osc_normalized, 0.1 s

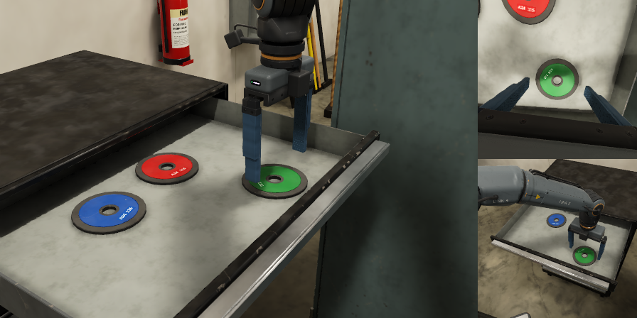R 675 130 48, -1 0 -100, 65 -76 0, 128. Camera -60 342 450, 87 -17 -47, -19 -98 0

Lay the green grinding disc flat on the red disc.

[-0.001, 0.003, -0.015, -0.007, -0.008, 0.017, -1.00]
